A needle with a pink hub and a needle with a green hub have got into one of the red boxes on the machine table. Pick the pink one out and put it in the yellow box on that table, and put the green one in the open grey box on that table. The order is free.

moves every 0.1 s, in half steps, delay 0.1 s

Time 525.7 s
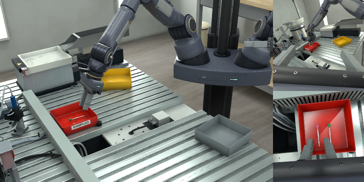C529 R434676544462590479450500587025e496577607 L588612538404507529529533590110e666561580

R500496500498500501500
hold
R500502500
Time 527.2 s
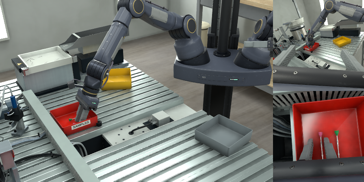C529 R428691538462590477449500586025e486591604 L588612538404507529529533590110e666561580

hold
hold
hold
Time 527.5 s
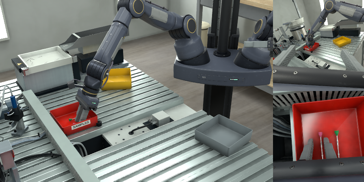C529 R428691538462590478449500586017e486591604 L588612538404507529529533590110e666561580

hold
hold
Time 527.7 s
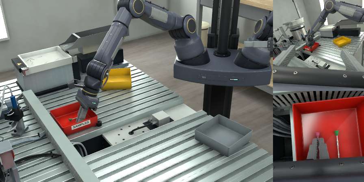C529 R428691538462590478449500586003e486591604 L588612538404507529529533590110e666561580

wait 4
R501496502
R503494503
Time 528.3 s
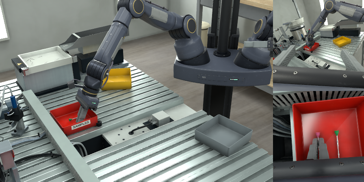C529 R428691538462590478449500586003e486591604 L588612538404507529529533590110e666561580

hold
hold
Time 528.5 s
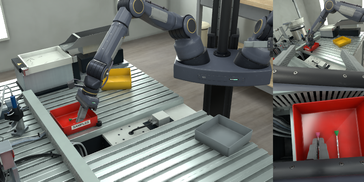C529 R429691538462590478449500586003e486591604 L588612538404507529529533590110e666561580

hold
R500480503
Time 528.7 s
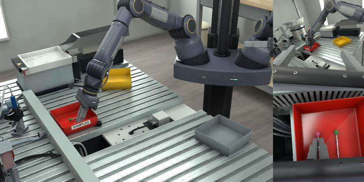C529 R429690539462590477449500586003e486591604 L588612538404507529529533590110e666561580

R497458505
R495438507
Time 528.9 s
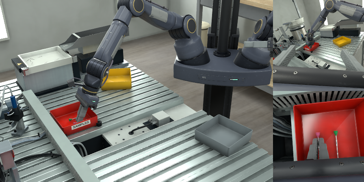C529 R428686539462590477449500586003e487589605 L588612538404507529529533590110e666561580

R495434507
R495446504
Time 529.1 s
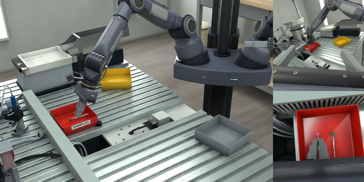C529 R428681539462590477449500586003e487587607 L588612538404507529529533590110e666561580

R497464505
R500484503
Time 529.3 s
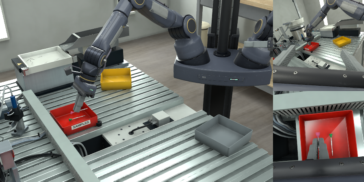C529 R427676540462590478449500586003e487585609 L588612538404507529529533590110e666561580

hold
hold
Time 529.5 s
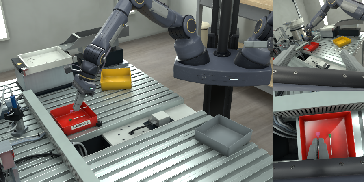C529 R427675540462590478449500586003e487584609 L588612538404507529529533590110e666561580

hold
R511494522
R521492547
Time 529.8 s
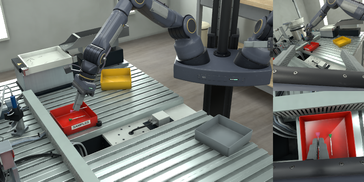C529 R427675540462590477449500586003e488583610 L588612538404507529529533590110e666561580

R531486578
R538484596500502497500
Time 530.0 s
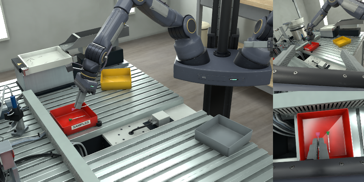C529 R430674546462589477449500586003e490577615 L588612538404507529529533590110e666561580

R544482606502504496500
R546482605502504496500
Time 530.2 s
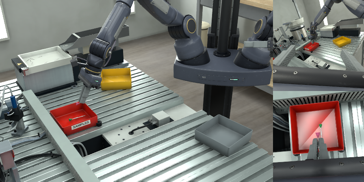C529 R433673554462590477450500587003e491574619 L588612538404507529529533590110e666561580

R543484605503506497500e539448556
R540486607503506497500e539454556
